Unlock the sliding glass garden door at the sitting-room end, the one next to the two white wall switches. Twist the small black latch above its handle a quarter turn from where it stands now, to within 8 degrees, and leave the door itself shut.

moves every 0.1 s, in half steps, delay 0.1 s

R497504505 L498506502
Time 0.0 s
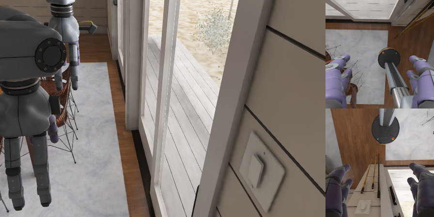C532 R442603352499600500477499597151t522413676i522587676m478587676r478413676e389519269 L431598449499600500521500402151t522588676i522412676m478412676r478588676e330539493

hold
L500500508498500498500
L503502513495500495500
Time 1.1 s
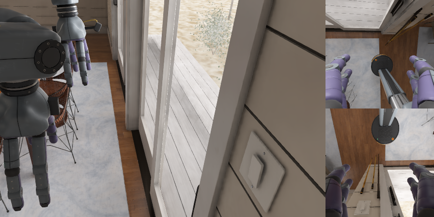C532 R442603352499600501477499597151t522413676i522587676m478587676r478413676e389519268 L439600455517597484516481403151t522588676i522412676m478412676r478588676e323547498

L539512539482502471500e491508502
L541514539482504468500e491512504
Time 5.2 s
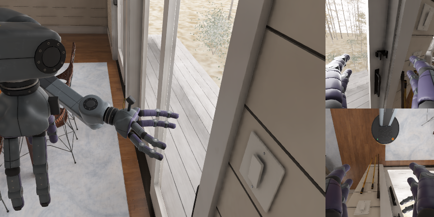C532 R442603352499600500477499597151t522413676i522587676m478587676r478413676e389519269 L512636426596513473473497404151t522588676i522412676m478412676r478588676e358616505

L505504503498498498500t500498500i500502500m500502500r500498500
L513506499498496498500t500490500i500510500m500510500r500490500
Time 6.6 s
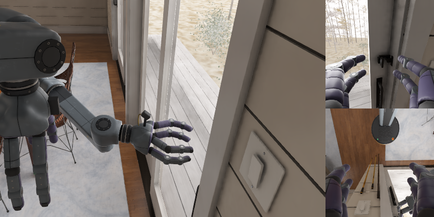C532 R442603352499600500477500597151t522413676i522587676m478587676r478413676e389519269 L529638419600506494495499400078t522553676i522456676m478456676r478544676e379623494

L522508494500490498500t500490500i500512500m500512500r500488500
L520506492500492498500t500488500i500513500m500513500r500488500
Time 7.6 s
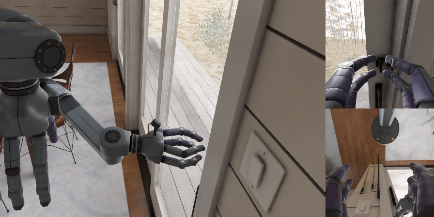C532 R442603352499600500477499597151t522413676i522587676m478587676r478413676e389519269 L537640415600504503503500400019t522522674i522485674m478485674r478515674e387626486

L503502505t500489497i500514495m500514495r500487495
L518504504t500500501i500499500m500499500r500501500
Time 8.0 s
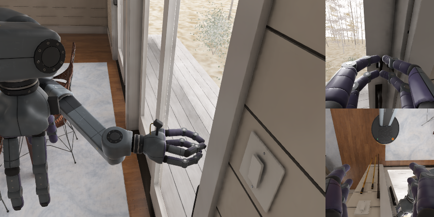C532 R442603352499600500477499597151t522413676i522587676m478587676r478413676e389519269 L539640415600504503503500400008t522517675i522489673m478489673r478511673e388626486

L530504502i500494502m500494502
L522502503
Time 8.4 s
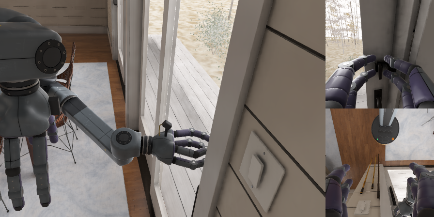C532 R442603352499600500477499597151t522413676i522587676m478587676r478413676e389519269 L546640415600504503503500400018t522519676i522482676m478481676r478518676e392626481

L501504506496500499500t500495500i500505500m500505500r500495500
Lt500495500i500505500m500505500r500495500
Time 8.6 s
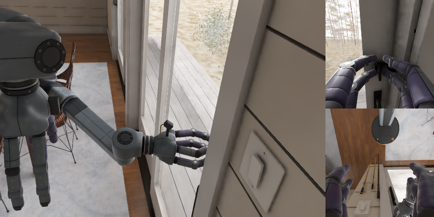C532 R442603352499600500477499597151t522413676i522587676m478587676r478413676e389519269 L546640415600503503503499400011t522515676i522485676m478485676r478515676e392626481

L499502506496500501500t500495500i500505500m500505500r500495500
L499502506490498500500t500495500i500505500m500505500r500499500
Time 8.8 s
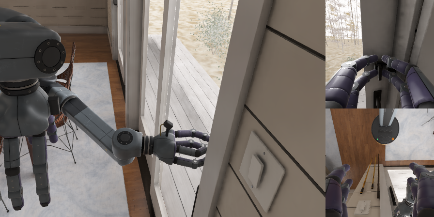C532 R442603352499600500477499597151t522413676i522587676m478587676r478413676e389519269 L546640415600504503503497400004t522512676i522488676m478488676r478513676e392627481

L498504508484498499500t500495500i500505500m500501500r500501500
L500504510467500499500t500498500i500502500m500502499r500498499
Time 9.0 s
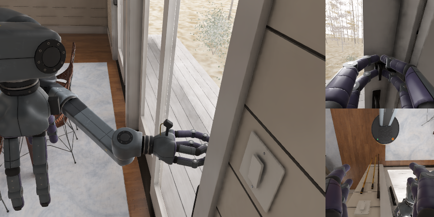C532 R442603352499600500477499597151t522413676i522587676m478587676r478413676e389519269 L546640416600503503504492400000t522509676i522491676m478488677r478514677e392628481

L499506512449498499500t500495497i500509495m500511495r500488495
L499508516433498498500t500487492i500521488m500524488r500475488
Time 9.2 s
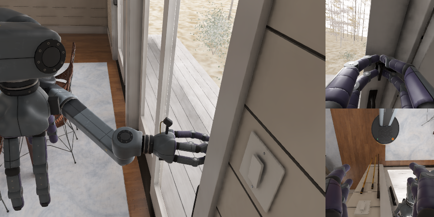C532 R442603352499600500477499597151t522413676i522587676m478587676r478413676e389519269 L546640417600504503504473404000t522508676i522492676m478489676r478514676e390630481

L499510516419498497500t500478487i500532480m500535479r500463479
L499514516411496497500t500477487i500533479m500537477r500461477
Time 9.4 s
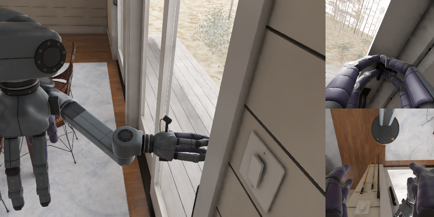C532 R442603352499600500477499597151t522413676i522587676m478587676r478413676e389519269 L546641418600504503504446416000t522507674i522494674m478490676r478512676e388635479

L497516516406496498500i500533479
L497518514407496496500r500463478
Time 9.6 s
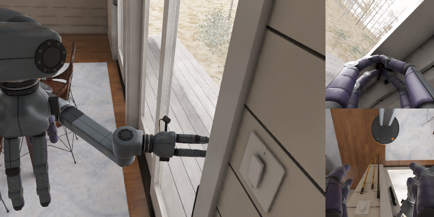C532 R442603352499600500477499597151t522413676i522587676m478587676r478413676e389519269 L546642420600504503505420441000t522506674i522494674m478490676r478511675e386641477

L497518512409496497500
L498518508419498497500
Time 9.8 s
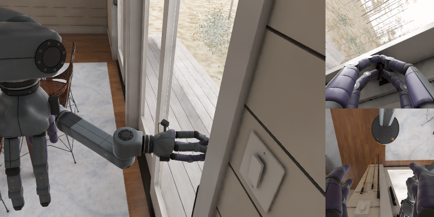C532 R442603352499600500477499597151t522413676i522587676m478587676r478413676e389519269 L546644421600504503505404472000t522506674i522494674m478490676r478511675e383647473

L497516505429498497500m500537477
L497512503441498498500
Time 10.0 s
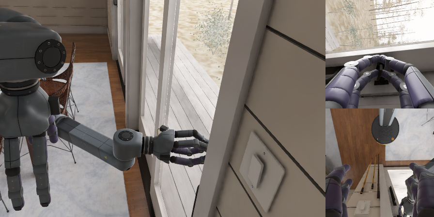C532 R442603352499600500477499597151t522413676i522587676m478587676r478413676e389519269 L546645421600504503504400499000t522506674i522494674m478490676r478510675e382652469

L498510502455498499500
L497508503469498500500
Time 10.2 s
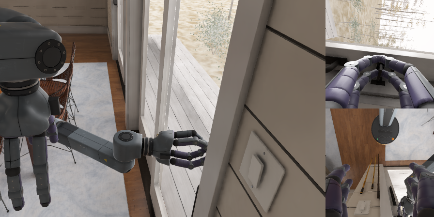C532 R442603352499600500477499597151t522413676i522587676m478587676r478413676e389519269 L546646421600504503503401513000t522506674i522494674m478489676r478510675e381653468

L497506503478500499500
L497504503488500499500
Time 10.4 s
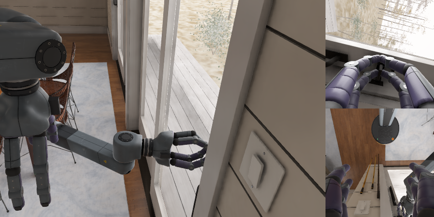C532 R442603352499600500477499597151t522413676i522587676m478587676r478413676e389519269 L546647421600504503503403525000t522506674i522494674m478489676r478510675e380656465

hold
Lm500538477
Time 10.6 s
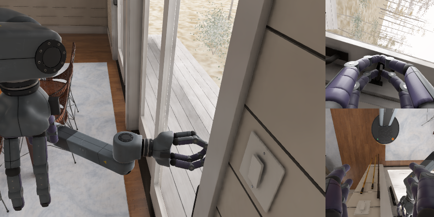C532 R442603352499600500477499597151t522413676i522587676m478587676r478413676e389519269 L545647421600504503503403526000t522506674i522494674m478489676r478510675e380656464

hold
Lt500479488i500532480m500537478r500465480
L497502503500500500500t500493494i500516490m500521487r500481489
L495502503502500500500t500518501i500483501m500488499r500513500
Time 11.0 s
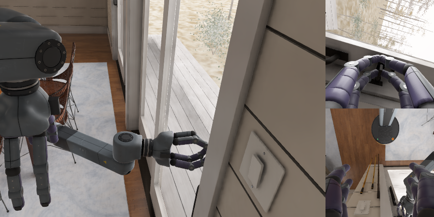C532 R442603352499600500477499597151t522413676i522587676m478587676r478413676e389519269 L545647421600504503503403525000t522507674i522494674m478489676r478510675e380656465

L491502502502502500500t500535503i500467503m500465500r500533502
L485502503504502499500i500458504m500463501r500539502
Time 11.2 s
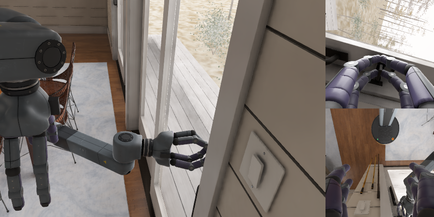C532 R443603352499600500477499597151t522413676i522587676m478587676r478413676e389519269 L545647421600504503503403524009t522516674i522488673m478484675r478514674e380656465

L467500503t500525501i500469501m500471500r500530501
L449500501500500500500i500484499m500488499r500514499
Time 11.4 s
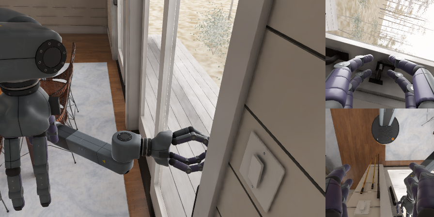C532 R442603352499600500477499597151t522413676i522587676m478587676r478413676e389519269 L543646421600503503503403522060t522540677i522460677m478457676r478542676e377656467

L433502500t500507499r500504500
L420502499
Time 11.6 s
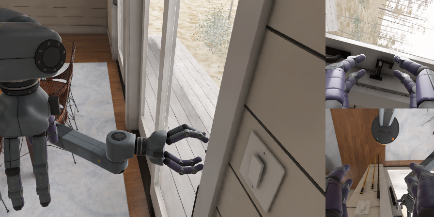C532 R442603352499600500477499597151t522413676i522587676m478587676r478413676e389519269 L538646420600504503503403522076t522547677i522452676m478451676r478549676e375656469

L418502501
L424502502
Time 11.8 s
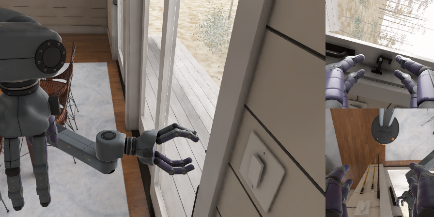C532 R442603352499600500477499597151t522413676i522587676m478587676r478413676e389519269 L528646420600504503503403523080t522549676i522450676m478450676r478550676e365657475

L442504504
L464504505
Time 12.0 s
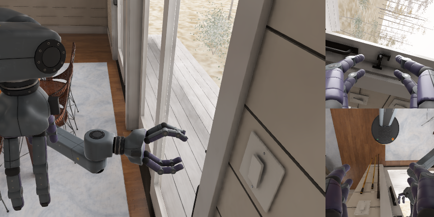C532 R442603352499600500477499597151t522413676i522587676m478587676r478413676e389519269 L521646419600504503503403523080t522550676i522450676m478450676r478550676e362657476

L485504505
hold
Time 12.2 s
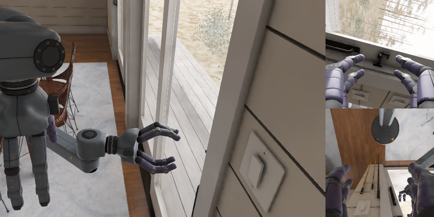C532 R442603352499600500477499597151t522413676i522587676m478587676r478413676e389519269 L516645419600504503503403523080t522550676i522450676m478450676r478550676e359657478

hold
hold
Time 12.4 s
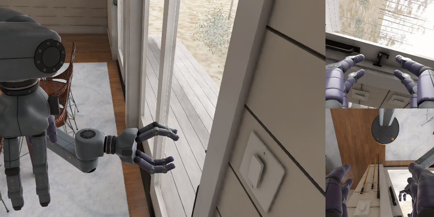C532 R442603352499600500477499597151t522413676i522587676m478587676r478413676e389519269 L516645420600504503503403523080t522550676i522450676m478450676r478550676e359657478

hold
hold
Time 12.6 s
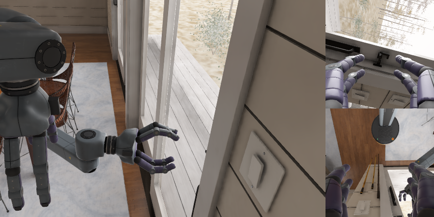C532 R442603352499600500477499597151t522413676i522587676m478587676r478413676e389519269 L517645420600504503503403523080t522550676i522450676m478450676r478550676e359657478

hold
L499506506
hold
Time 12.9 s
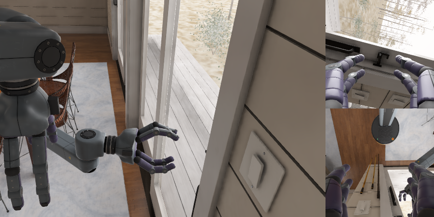C532 R442603352499600500477499597151t522413676i522587676m478587676r478413676e389519269 L516645420600504503503403523080t522550676i522450676m478450676r478550676e359657478

hold
hold
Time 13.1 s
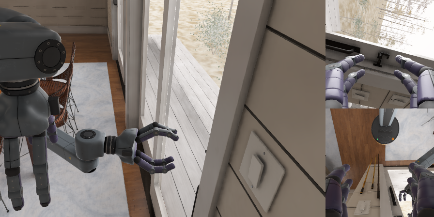C532 R442603352499600500477499597151t522413676i522587676m478587676r478413676e389519269 L516646420600504503503403523080t522550676i522450676m478450676r478550676e358657478

hold
hold
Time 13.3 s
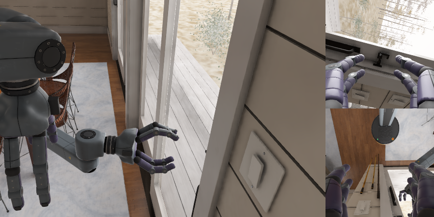C532 R442603352499600500477499597151t522413676i522587676m478587676r478413676e389519269 L516646420600504503503403523080t522550676i522450676m478450676r478550676e358657478

hold
hold
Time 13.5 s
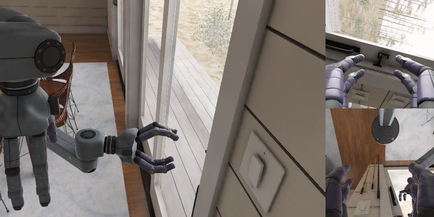C532 R442603352499600500477499597151t522413676i522587676m478587676r478413676e389519269 L516646420600504503503403523080t522550676i522450676m478450676r478550676e358657478

hold
hold
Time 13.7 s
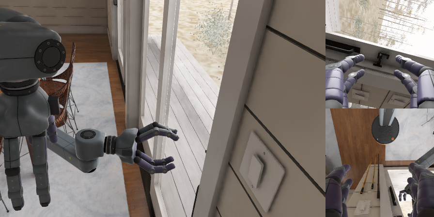C532 R442603352499600500477499597151t522413676i522587676m478587676r478413676e389519269 L516646420600504503503403523080t522550676i522450676m478450676r478550676e358657478

hold
hold
hold
hold
L499504504
done
